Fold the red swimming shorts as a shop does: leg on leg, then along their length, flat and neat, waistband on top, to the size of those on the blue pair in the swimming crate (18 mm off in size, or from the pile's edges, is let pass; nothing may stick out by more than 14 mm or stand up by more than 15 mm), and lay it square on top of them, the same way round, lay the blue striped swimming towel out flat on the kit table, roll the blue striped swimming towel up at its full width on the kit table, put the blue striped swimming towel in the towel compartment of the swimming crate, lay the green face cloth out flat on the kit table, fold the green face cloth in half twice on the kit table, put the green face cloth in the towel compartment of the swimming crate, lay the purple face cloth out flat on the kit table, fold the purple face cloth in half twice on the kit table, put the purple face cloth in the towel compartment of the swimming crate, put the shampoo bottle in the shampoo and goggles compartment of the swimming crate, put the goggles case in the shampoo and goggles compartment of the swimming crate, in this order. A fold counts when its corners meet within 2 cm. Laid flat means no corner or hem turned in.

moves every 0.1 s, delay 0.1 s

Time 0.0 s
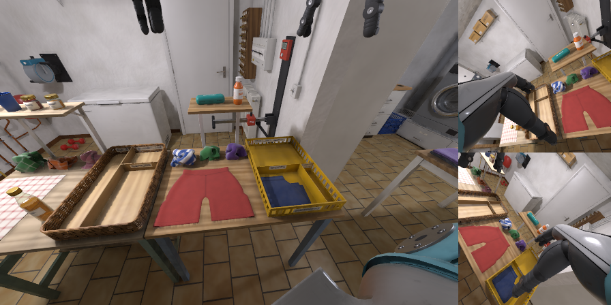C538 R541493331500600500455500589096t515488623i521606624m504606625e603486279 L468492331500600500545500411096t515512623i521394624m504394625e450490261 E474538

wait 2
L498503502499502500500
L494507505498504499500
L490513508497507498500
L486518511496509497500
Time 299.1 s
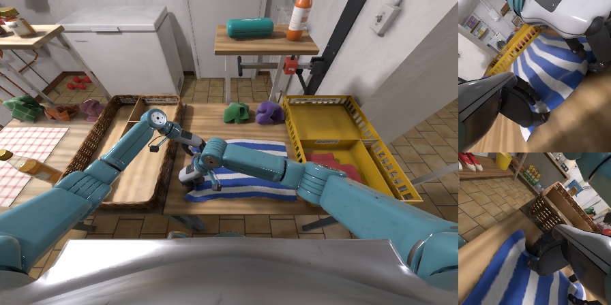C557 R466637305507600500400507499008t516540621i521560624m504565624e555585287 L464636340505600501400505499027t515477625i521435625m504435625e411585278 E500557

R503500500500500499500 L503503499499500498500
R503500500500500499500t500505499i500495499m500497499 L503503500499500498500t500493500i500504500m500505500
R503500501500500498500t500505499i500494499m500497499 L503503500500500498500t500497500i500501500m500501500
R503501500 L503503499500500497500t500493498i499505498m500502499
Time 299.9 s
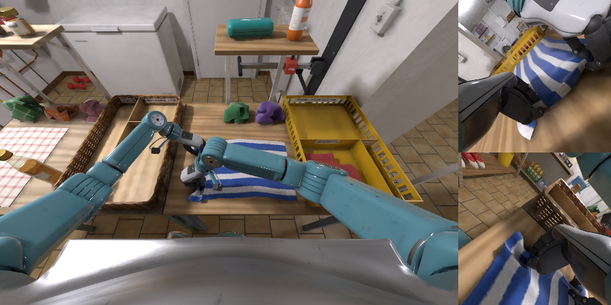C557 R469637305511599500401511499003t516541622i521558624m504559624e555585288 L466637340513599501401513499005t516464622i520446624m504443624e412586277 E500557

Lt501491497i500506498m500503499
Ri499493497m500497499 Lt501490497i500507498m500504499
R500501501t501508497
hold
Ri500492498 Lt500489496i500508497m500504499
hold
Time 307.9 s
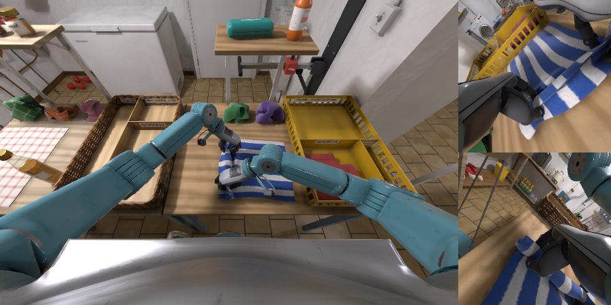C557 R499636302492600500400492499010t516538622i521562624m504564624e592586275 L497636344486599500401486499014t516466623i521440624m504435624e438581291 E500557

Rt501507498i500493498m500496499 Lm500505499
hold
Rt501508498
Ri500492498 L501502500
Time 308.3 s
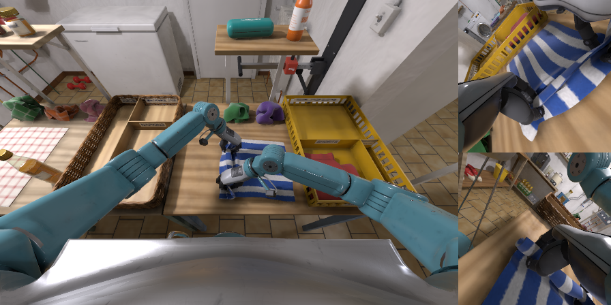C557 R499636303491600500400491499009t516538622i521561624m504562624e592586275 L498636344485599500401485499013t516466623i520440624m504437625e438581291 E500557

Rm500497499
Rt501508497
Rm500496500
Rt501509497
hold
Ri499491498m500497499
hold
Rt501510497m500496499
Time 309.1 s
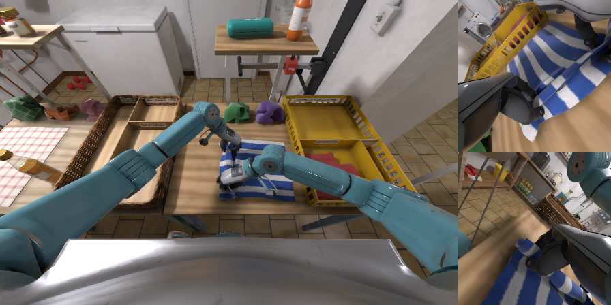C557 R499636303491600500400491499008t516537623i521561625m504560625e592586275 L498636344485599500401485499013t516466623i520440624m504437624e438581291 E500557

Ri500491497 Lt501489497
Rt501511497
R501502500500500499500t501509497i500492498 L500502500
R500501500500500497500t501508498i500493498 L500502500500500498500m500505499
R500500500t501506498i500494498m500498499 L499501500500500497500t500490497i500505499m500504499
R500499501500500497500t500500499i500499499m500502500 L499500500500500497500t500497499i500501500m500501500
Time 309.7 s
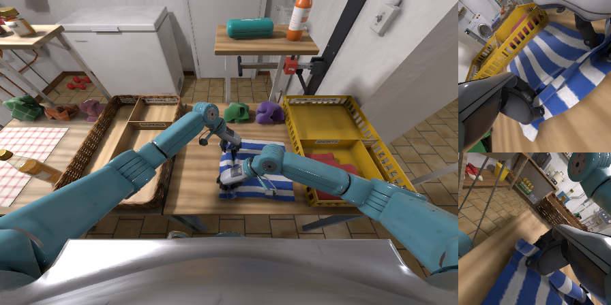C557 R499635302493600500400493499008t516537623i521560625m504560625e591586276 L498635344486599500401486499012t516466623i520440624m504437625e438581290 E500557

R500498501500500496500t500493501i500504500m500505500 L500499500500500497500t499507501i501493501m500495500
R500497500500500496500t499485501i500511500m500511500 L500497500500500496500t499512501i500489501m500492500
R500494500t500491502i500506501m500506501 L500495500500500496500t499509501i500492501m500495500
R500490500t500490501i500508501m500508501 L500491500500500496500t500509500i500493500m500494500
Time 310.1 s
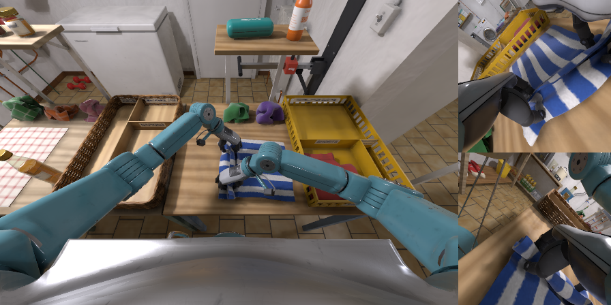C557 R499634302498600500400498499025t515527624i521567625m504568625e590585277 L498634343491600500400491499027t515474624i521432625m504431625e436582289 E500557

R501486500t500497500i500503500m500503500 L500486501500500496500t500504500i500497500m500497500
R502483499t500494500i500506500m500506500 L500483501500500495500t500504500i500496500m500496500
R502482499t500499500i500501500m500501500 L500483501500500495500t500504500i500496500m500497500
R502484499499500499500t500495500i500505500m500505500 L500485501500500496500m500497500
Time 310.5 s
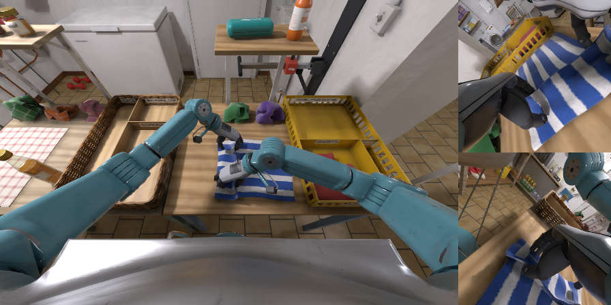C557 R500628302497600501400497499038t515521625i521573626m504574625e591584278 L498629344498600501400498499038t515480624i521426625m504426625e434582289 E500557

R502487497 L501487503500500497500
R501490495500500500500 L501491506
R501494491 L501494509
R501496487 L501496512
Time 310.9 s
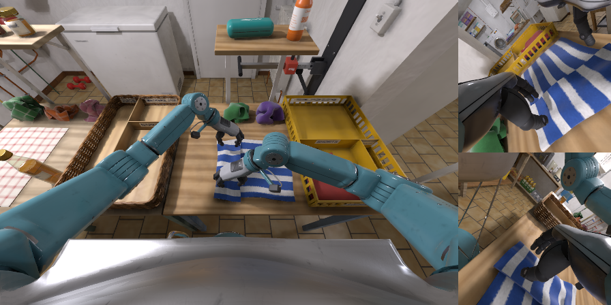C557 R500623300498600500400498499045t515517625i521577626m504577625e592582280 L499624345501600501400501499043t515482624i521424625m504424625e433581290 E500557

R501498488 L502497511
hold
R500500498 L500500502
hold
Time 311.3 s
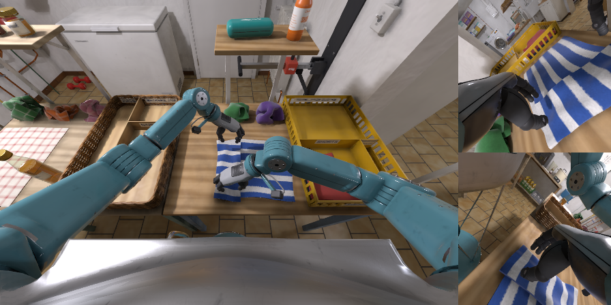C557 R501622297498600500400498499045t515517625i521577626m504577625e593582278 L499623349501600501400501499043t515482624i521424625m504424625e436578293 E500557

hold
R503508500i500499500m500499500 L507507502i500501500m500501500
R507516500500500499500t500501500i500498500m500498500 L513515505500500502500t500499500i500501500m500499500
R508519500 L515518506t501495500i500503500m500501500
